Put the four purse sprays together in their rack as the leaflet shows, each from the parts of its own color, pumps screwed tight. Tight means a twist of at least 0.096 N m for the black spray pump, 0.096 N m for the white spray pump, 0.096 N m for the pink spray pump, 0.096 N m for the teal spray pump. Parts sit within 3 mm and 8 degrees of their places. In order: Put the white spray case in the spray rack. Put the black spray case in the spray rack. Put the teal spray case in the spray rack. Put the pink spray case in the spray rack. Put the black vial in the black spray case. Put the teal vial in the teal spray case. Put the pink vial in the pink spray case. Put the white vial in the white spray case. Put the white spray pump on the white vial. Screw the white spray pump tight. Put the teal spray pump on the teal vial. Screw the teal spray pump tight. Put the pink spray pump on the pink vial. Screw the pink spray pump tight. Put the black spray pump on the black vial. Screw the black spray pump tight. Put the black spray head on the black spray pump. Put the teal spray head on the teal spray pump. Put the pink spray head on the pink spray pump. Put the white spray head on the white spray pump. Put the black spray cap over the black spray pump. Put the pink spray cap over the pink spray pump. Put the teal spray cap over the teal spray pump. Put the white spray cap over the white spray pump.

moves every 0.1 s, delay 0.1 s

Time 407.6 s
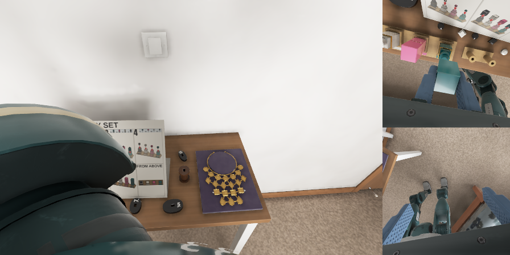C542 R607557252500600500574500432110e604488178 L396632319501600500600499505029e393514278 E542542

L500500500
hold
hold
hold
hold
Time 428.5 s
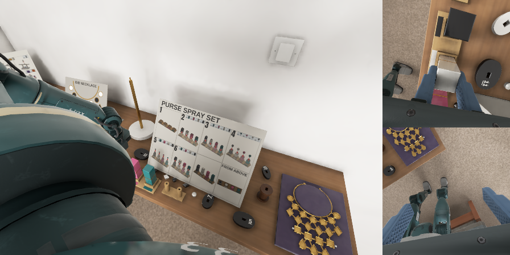C542 R607557252500600500574500432110e604488178 L434648367489599505544500590030e409537325 E542542

hold
hold
hold
hold
L500488500
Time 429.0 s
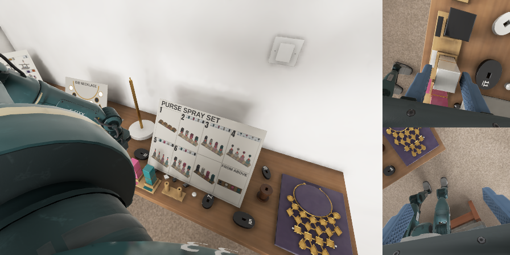C542 R607557252500600500574500432110e604488178 L434648367489599505544500590046e409538325 E542542

L500477499
L498469495
L495468490
L490477479
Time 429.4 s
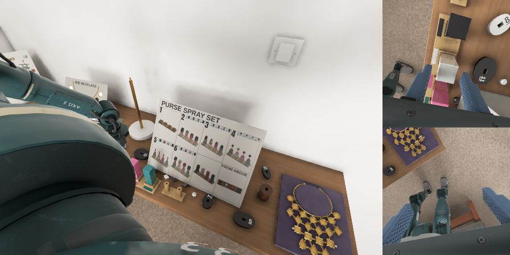C542 R607557252500600500574500432110e604488178 L434639366489599505544500590046e408530323 E542542

L485487469e497472485
L485490469
L488490474
L493494485
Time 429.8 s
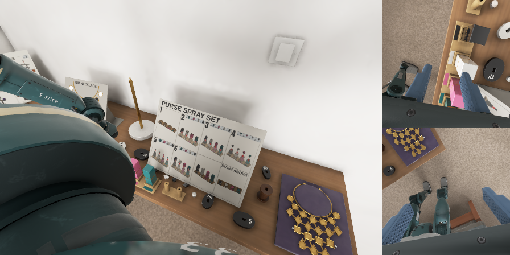C542 R607557252500600500574500432110e604488178 L428631354489599506544500590046e407515315 E542542

hold
L500501499
hold
hold
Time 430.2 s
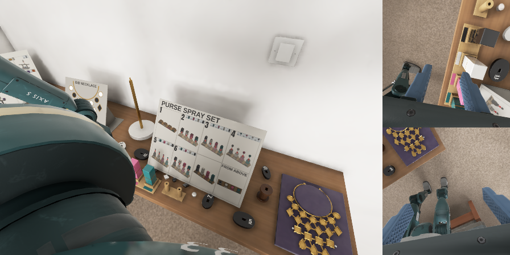C542 R607557252500600500574500432110e604488178 L427630351489599505544500590046e407514314 E542542

hold
hold
hold
hold
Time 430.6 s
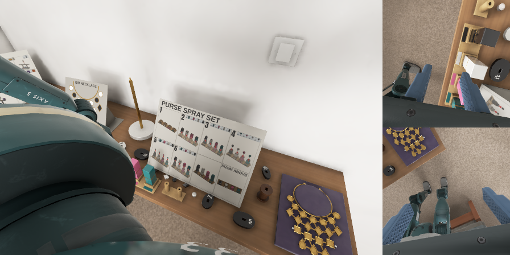C542 R607557252500600500574500432110e604488178 L427630351489599505544500590046e407514315 E542542

hold
hold
hold
hold
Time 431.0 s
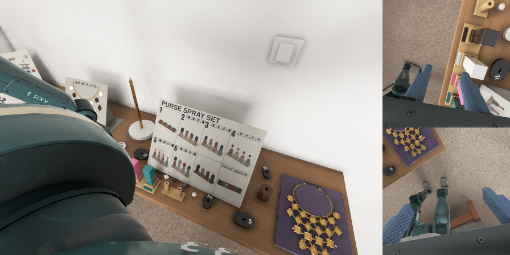C542 R607557252500600500574500432110e604488178 L427630351489599505544500590046e407514315 E542542

done
